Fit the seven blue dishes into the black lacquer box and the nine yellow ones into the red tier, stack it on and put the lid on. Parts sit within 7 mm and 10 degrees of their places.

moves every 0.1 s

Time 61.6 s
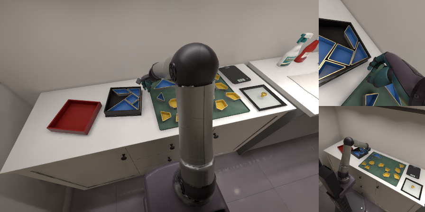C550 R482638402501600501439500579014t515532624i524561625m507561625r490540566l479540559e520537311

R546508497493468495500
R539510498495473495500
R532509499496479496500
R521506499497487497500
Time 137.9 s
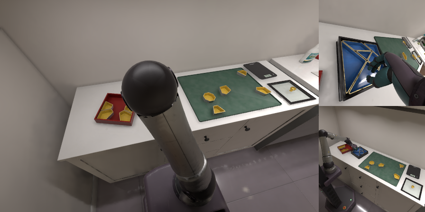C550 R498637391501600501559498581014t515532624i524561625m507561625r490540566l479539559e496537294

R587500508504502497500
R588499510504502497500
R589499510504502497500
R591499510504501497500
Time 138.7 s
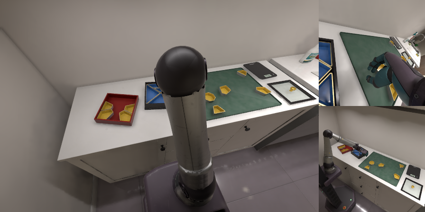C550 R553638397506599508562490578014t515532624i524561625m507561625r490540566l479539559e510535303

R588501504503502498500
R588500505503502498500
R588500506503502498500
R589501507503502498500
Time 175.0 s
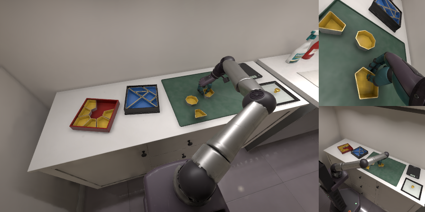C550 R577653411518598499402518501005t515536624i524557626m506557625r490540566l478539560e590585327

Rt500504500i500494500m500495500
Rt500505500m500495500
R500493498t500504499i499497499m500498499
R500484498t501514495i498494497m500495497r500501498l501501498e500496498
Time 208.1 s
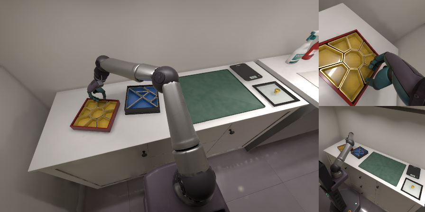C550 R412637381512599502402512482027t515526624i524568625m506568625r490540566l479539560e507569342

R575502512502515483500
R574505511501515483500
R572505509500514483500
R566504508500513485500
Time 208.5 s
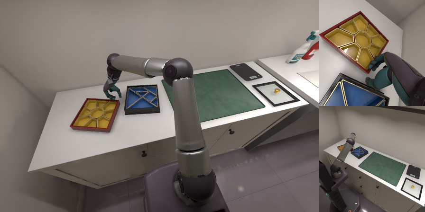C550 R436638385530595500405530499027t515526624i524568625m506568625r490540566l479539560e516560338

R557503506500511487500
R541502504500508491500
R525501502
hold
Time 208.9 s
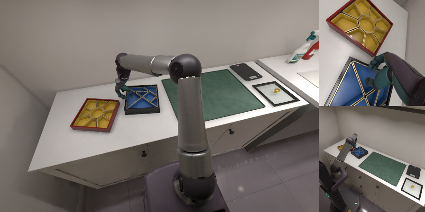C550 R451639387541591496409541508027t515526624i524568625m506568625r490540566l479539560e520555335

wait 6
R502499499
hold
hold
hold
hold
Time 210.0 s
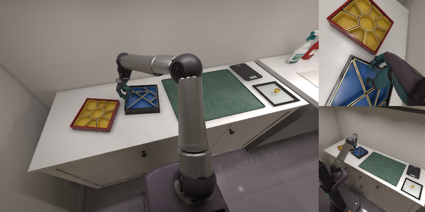C550 R452639387541591496409542508027t515526624i524568625m506568625r490540566l479539560e520555335

B500506500
B499517501
B499529501
B498540502
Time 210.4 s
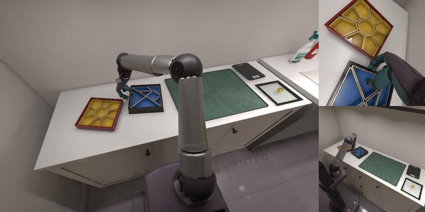C550 R452639387541591496409541508027t515526624i524568625m506568625r490540566l479539560e522555335

B498549502
B498557503
B497562503
B497565503
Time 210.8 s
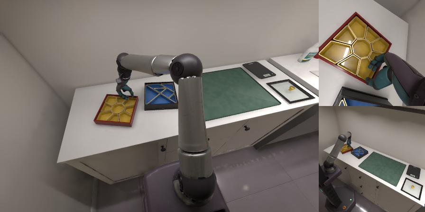C550 R452639387541591496409541508027t515526624i524568625m506568625r490540566l479539560e524555336

R501499499 B497565503
B497563503
B497560502
B498554502
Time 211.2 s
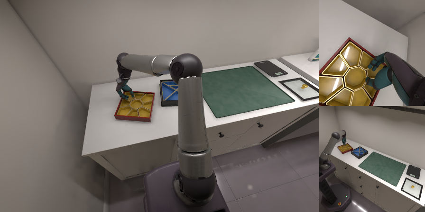C550 R452639387541591496409542508027t515526624i524568625m506568625r490540566l479539560e524555336

B499546502
B499536502
B499525501
B499514501
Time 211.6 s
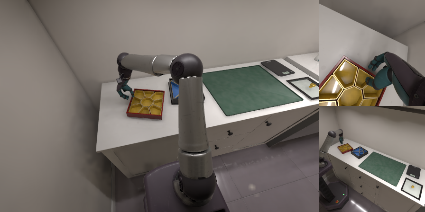C550 R453639388541591496409542508027t515526624i524568625m506568625r490540566l479539560e522555335

hold
hold
hold
hold
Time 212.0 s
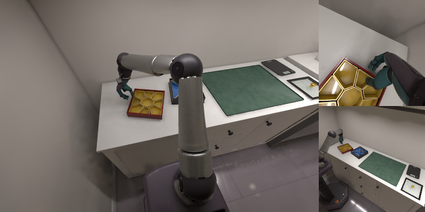C550 R452639387541591496409541508027t515526624i524568625m506568625r490540566l479539560e520555335

hold
R504508501
R507517504
R507525503
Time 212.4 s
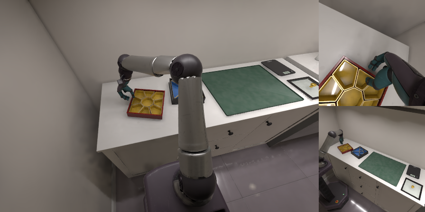C550 R453643388541591496409542508027t515526624i524568625m506568625r490540566l479539560e521556336

R505527502
R503526499
R503524498
R504519498
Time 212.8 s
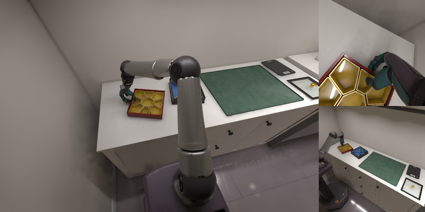C550 R454651388541591496409542508027t515526624i524568625m506568625r490540566l479539560e520558338

R505515499
R505510499
hold
hold
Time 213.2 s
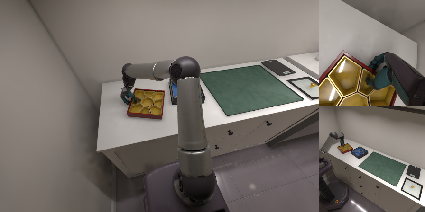C550 R455654388541591496409542508027t515526624i524568625m506568625r490540566l479539560e521560339

hold
Ri500499500
hold
Rt500507500
Rt503523496
Rt505533487
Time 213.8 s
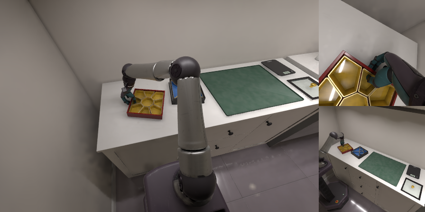C550 R455654388541591496409541508016t516537623i524568625m506568625r490540566l479539560e521560339

Rt507535481
Rt506533478
Rt506532477m500497500
Rt505531477i499495500
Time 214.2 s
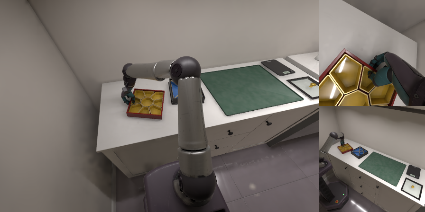C550 R456654389541591496409541508011t518546619i524572626m507572626r490540566l479539560e521559339

Rt505530477
Ri499493499m499494499
Rm499493499
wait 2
R497499499500501497500
R497497499499501495500
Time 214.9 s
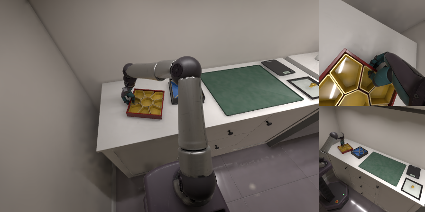C550 R455654389541591496409541508011t518546619i524572626m506572626r490540566l479539560e521559339

R497496499499500493500i499492499m500492499
R497495499499500492500t505529478
R497494499499500490500i499490499m500491498
R497494499499500489500m499490498
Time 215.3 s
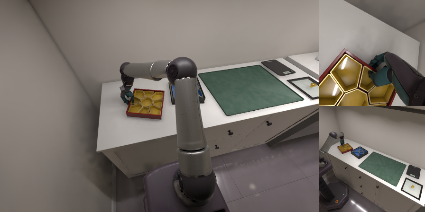C550 R455653389547588495412547508012t518547618i524574626m507574627r490540566l479539560e517560338

R497493499499500488500i499488498m499489497
R497492499499500488500m499487497
R498491500499500488500t505527479i498486497
R498489499500500489500m500486496
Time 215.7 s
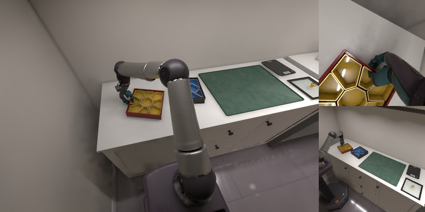C550 R455652388557582494418557507014t519548618i525577627m506576627r490540566l479539560e511562338

R499487499500500491500t504528479i498484497m500485496
R501486500m500484496
R501483499i498482497
R501481500i498481497m499484496
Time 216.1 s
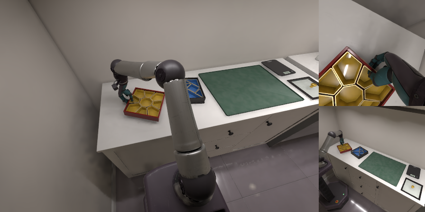C550 R455648388561579495421561507015t520547619i524579626m507576626r490540566l479539560e509562337

R501478499
R501476499i499480497
R501474499t502529479m500484496
R501474499t502529478i499479496
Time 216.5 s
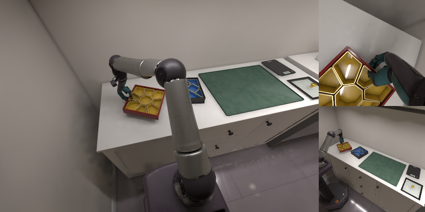C550 R455642389561579495421561507015t520547619i524578626m506576626r490540566l479539560e509560336

R501477499i498479496
R501482498t502530478
R501488498i498479496
Ri498478496m499483495
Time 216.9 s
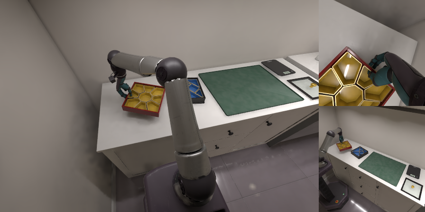C550 R455637389561579495421561508015t520547619i524578626m507576626r490540566l479539560e509558334

Rt502530477
R501496499
Ri498477495
Rt503531477m500483495
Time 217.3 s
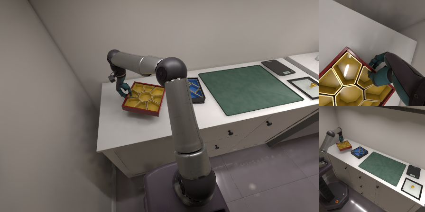C550 R455636389561579495421561507015t519547619i524578626m507575626r490540566l479539560e509558334

hold
Ri498477495
Rt503531476
hold
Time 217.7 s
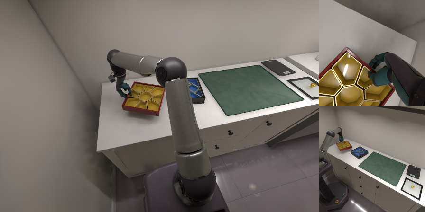C550 R455636389561579495421561507014t519547619i524577626m507575626r490540566l479539560e509558334

R501496499i498476495
R501491499
R502484499t503532476i497476495
R506477500
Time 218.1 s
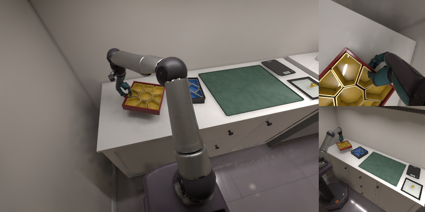C550 R455634389561579495421561507014t519547619i525577626m507576626r490540566l479539560e510558334

R511472503499498496500t503532475m499482495
R522476507499497496500
R534483511499496496500
R547490515499495497500m499483495e521497503
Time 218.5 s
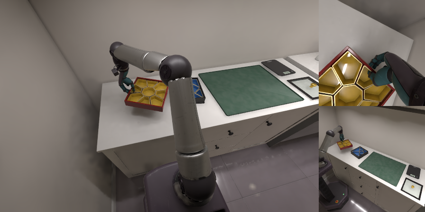C550 R462628391562579497422562505014t519547619i524577626m507575626r490540566l479539560e512555333

R556495518499494497500e527497503
R563497521499493497500i498475494e529498504
R566498523499493496500e528499503
R567499524500493496500e527500504
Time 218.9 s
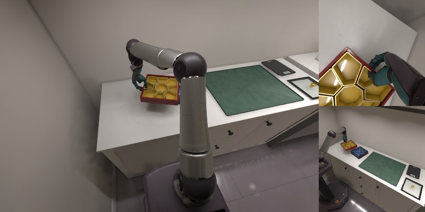C550 R481628399562578501422562499014t519547619i524577626m507575626r490540566l479539560e523553333

R567500524500493496500
R565501523500493497500i498475494
R563502522499493497500
R559501521499493496500
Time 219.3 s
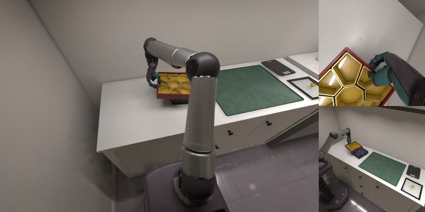C550 R501629407562578505422562493014t519547619i524577626m507575626r490540566l479539560e532554334

R554500520500494496500
R547498517500495496500
R541497515500496496500
R534496512500496496500m499482495
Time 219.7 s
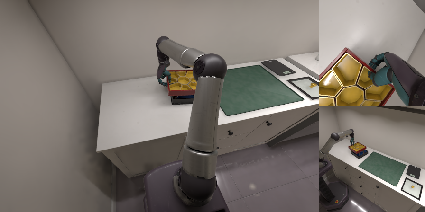C550 R516630413562578509423563488014t519547619i525577626m507575626r490540566l479539560e538556335

R527496509
R518496505
R510497502500499497500
Rt504533474
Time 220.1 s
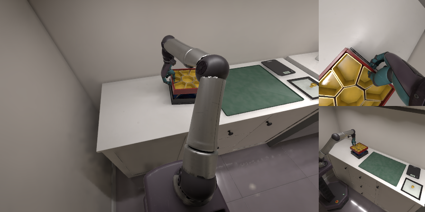C550 R522630415562578510423563486014t519547619i525577626m507575626r490540566l479539560e541557336

Rm499482494
hold
hold
hold
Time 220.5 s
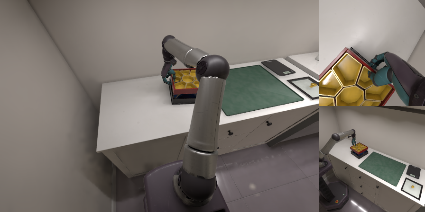C550 R522630415562578510423562486014t519547619i525577626m507575625r490540566l479539560e541557336

Ri497476495m499481495
hold
R499498498m499481494
R500502499501500497500
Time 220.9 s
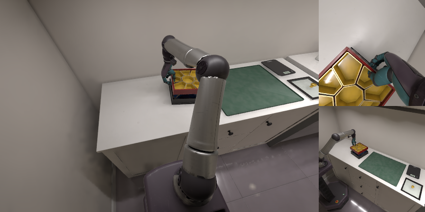C550 R522630415562578510423562486014t519547619i524577626m506575626r490540566l479539560e541557336

R500507499502500497500
R500513499
R500516499
R499516498501500497500
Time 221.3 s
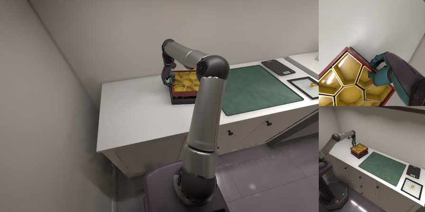C550 R522635416562578511423563487014t519547619i523577626m506575625r490540566l479539560e542557336

R499515499
R499512498
R499510498
R500508498
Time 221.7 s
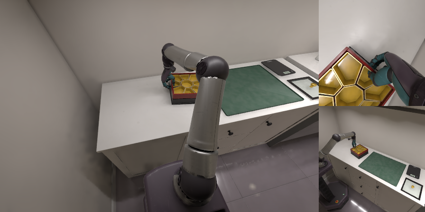C550 R522640416562578511423563488014t519547619i524577626m506575625r490540566l479539560e542558337

R500506498
hold
hold
hold
hold
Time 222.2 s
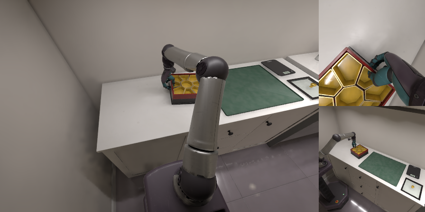C550 R522641416561578511423562488014t519547619i524576626m506574625r490540566l479539560e542559338

Rt503529479i499480496m500484495
Rt501513493i500491499m500493499
Rt500499500i500501500m500501500
Rt500498500i499503500m500503500
Rt500497500i499505500m500506500
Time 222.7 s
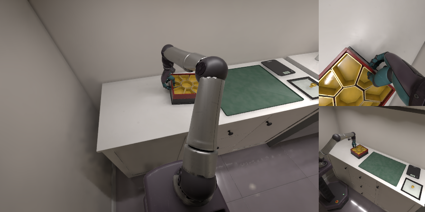C550 R522641416562577511424563488018t519543620i523579626m506574624r490540566l479539560e542559338

Rt498477503i500512499m500515501
Rt497468504m500518501
Rt497474503i500504499m500519501
Rt498488501i500495500m500520501
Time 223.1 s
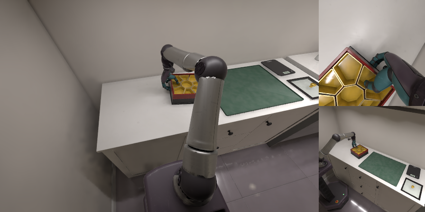C550 R522641416564576511425565488059t516514624i523588625m506588625r490540566l479539560e541559338

Ri500492501m500512501
Ri500494500m500494500
Rm500486500
hold
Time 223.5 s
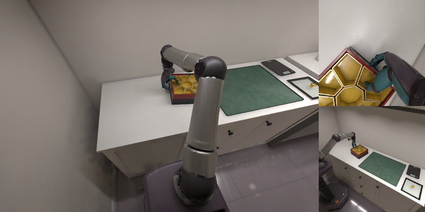C550 R522641416564576511425565488054t515514624i523580625m506585625r490540566l479539560e541559338

Rm500493500
R500498500
R500488500
R501476499
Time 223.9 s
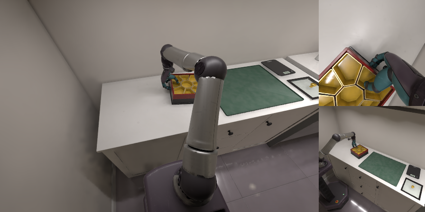C550 R522639416564576511425565488052t515514624i523580625m506580625r490540566l479539560e541559338

R510463497500503502500e508492491
R523457495500506505500
R544466491499511509500
R565480487499514512500
